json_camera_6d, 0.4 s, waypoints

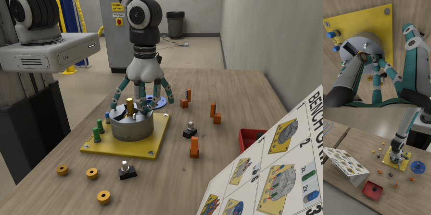R -49 -3 651, -3 90 44, 26 43 -86, 7, tips 0 -11 146, 89 -29 145, 6 8 146, -8 10 147, -89 -29 145. Base. Camera 392, -4 -89 -46
{"arm": {"position": [-0.049, -0.003, 0.651], "rotation": [0.965, -0.088, 0.246, 0.259, 0.432, -0.864], "gripper": 0.007, "thumb": [0.000, -0.011, 0.146], "index": [0.089, -0.029, 0.145], "middle": [0.006, 0.008, 0.146], "ring": [-0.008, 0.010, 0.147], "little": [-0.089, -0.029, 0.145]}, "base": [0.000, 0.000, 0.000]}

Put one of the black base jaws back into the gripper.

{"arm": {"position": [-0.048, -0.002, 0.651], "rotation": [0.965, -0.088, 0.246, 0.259, 0.431, -0.864], "gripper": 0.012, "thumb": [0.000, -0.015, 0.146], "index": [0.090, -0.029, 0.145], "middle": [0.008, 0.011, 0.146], "ring": [-0.010, 0.013, 0.148], "little": [-0.089, -0.029, 0.145]}, "base": [0.000, 0.000, 0.000]}
